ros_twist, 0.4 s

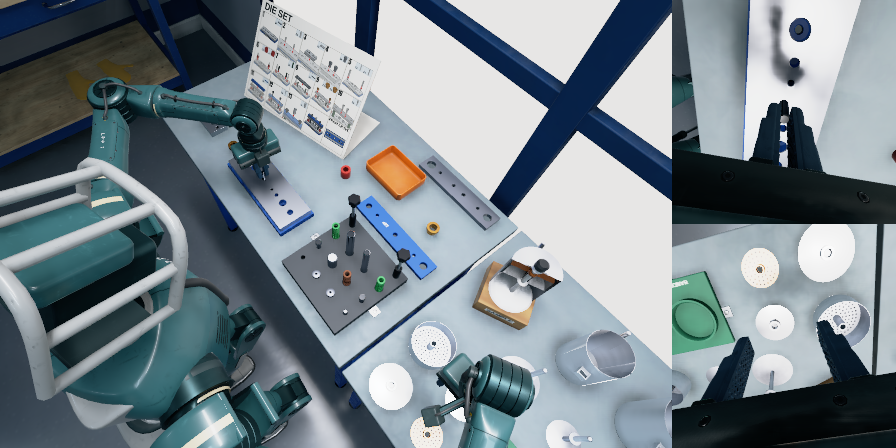R 401 -398 1056, 0 0 -100, 0 100 0, 62. L 409 303 941, 0 0 -100, 100 -8 0, 9. Base. Camera 191 -316 1808, 29 38 -88, 80 -60 1

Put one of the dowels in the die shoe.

right_twist: {linear: {x: 0.000, y: 0.000, z: 0.000}, angular: {x: 0.00, y: 0.00, z: 0.00}}
right_gripper: {position: 0.062}
left_twist: {linear: {x: 0.014, y: 0.082, z: -0.021}, angular: {x: 0.00, y: -0.01, z: 0.15}}
left_gripper: {position: 0.000}
cmd_vel: {linear: {x: 0.000, y: 0.000}, angular: {z: 0.000}}
